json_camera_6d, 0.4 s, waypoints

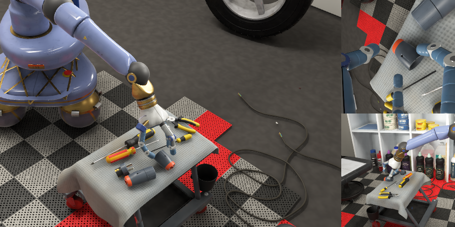R -19 113 1295, 32 91 27, -60 -2 80, 66, tips 0 -41 146, 35 21 146, -35 21 146. Camera 1346, 8 -75 -66
{"arm": {"position": [-0.019, 0.113, 1.295], "rotation": [-0.730, 0.414, -0.544, -0.605, -0.021, 0.796], "gripper": 0.066, "thumb": [0.000, -0.041, 0.146], "index": [0.035, 0.021, 0.146], "middle": [-0.035, 0.021, 0.146]}}

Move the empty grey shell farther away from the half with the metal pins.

{"arm": {"position": [-0.011, 0.146, 1.305], "rotation": [-0.727, 0.418, -0.545, -0.607, -0.020, 0.795], "gripper": 0.066, "thumb": [0.000, -0.041, 0.146], "index": [0.035, 0.020, 0.146], "middle": [-0.035, 0.020, 0.146]}}
